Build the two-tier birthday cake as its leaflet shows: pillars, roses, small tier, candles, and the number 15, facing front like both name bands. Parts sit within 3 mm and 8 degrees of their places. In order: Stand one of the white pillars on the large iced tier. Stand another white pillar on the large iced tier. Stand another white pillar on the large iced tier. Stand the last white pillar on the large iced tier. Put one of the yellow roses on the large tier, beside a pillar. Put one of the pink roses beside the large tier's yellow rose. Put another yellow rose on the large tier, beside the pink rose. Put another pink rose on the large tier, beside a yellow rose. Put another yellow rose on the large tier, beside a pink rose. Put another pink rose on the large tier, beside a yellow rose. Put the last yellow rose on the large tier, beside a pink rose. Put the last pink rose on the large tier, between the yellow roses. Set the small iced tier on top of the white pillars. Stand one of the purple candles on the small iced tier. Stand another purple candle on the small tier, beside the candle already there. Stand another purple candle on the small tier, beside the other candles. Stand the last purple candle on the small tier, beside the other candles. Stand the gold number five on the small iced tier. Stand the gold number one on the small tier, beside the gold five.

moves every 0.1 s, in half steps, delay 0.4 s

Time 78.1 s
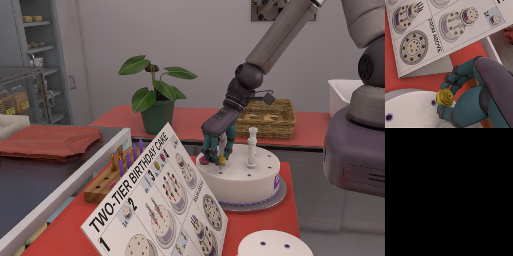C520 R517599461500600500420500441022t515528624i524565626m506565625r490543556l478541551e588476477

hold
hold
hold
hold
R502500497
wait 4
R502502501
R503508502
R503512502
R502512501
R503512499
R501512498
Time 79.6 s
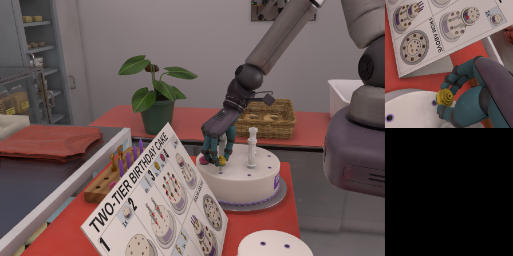C520 R517600461500600500420500441022t515528624i524565626m506565625r490543556l478541551e588476477

R501512498
R501512498
R501512498t503514496i498490497m501494497l500501500
R503512499
R503512499
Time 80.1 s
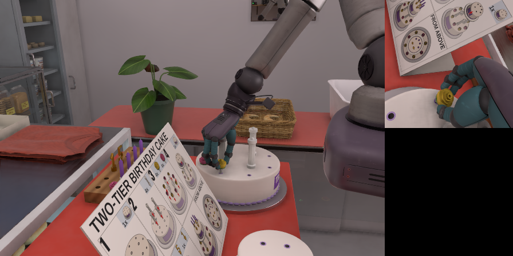C520 R517602461500600500420500441022t515528624i524565626m506565625r490543556l478541551e588478479

R501512498
R501512498
R501512498
hold
hold
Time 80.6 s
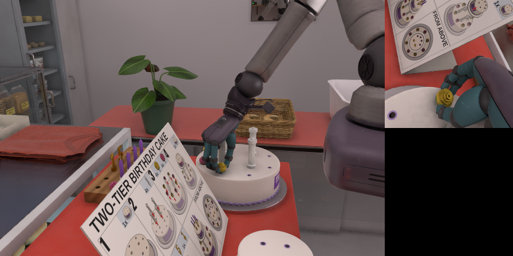C520 R517605461500600500420500441022t516527624i524565626m507564624r490543556l478542551e587481481

R502502497m499495499
hold
hold
hold
R501498498t501508498i499495499m500497499
